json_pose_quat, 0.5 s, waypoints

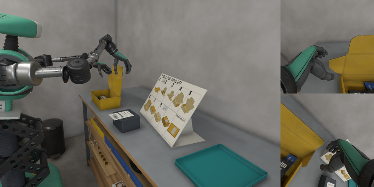R 654 -153 1042, -2 -13 -99, 100 -5 -1, 60, tips 15 10 125, 21 85 126, 4 84 125, -13 85 121, -27 87 109. L 671 158 973, 27 -52 -81, -95 -26 -15, 78, tips 15 0 124, 21 -93 126, 4 -93 125, -13 -94 122, -28 -95 107. Base. Camera 162 -1105 1224, 54 79 -29, 83 -55 4
{"right": {"position": [0.654, -0.153, 1.042], "rotation": [0.041, 0.723, 0.687, -0.053], "gripper": 0.060, "thumb": [0.015, 0.010, 0.125], "index": [0.021, 0.085, 0.126], "middle": [0.004, 0.084, 0.125], "ring": [-0.013, 0.085, 0.121], "little": [-0.027, 0.087, 0.109]}, "left": {"position": [0.671, 0.158, 0.973], "rotation": [0.123, 0.744, -0.594, 0.279], "gripper": 0.078, "thumb": [0.015, 0.000, 0.124], "index": [0.021, -0.093, 0.126], "middle": [0.004, -0.093, 0.125], "ring": [-0.013, -0.094, 0.122], "little": [-0.028, -0.095, 0.107]}, "base": [0.000, 0.000, 0.000]}

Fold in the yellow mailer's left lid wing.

{"right": {"position": [0.675, -0.069, 1.035], "rotation": [-0.031, 0.744, 0.667, -0.032], "middle": [0.004, 0.084, 0.126]}, "left": {"position": [0.670, 0.153, 0.966], "rotation": [0.221, 0.736, -0.514, 0.381], "thumb": [0.015, -0.001, 0.124], "ring": [-0.013, -0.093, 0.122]}}
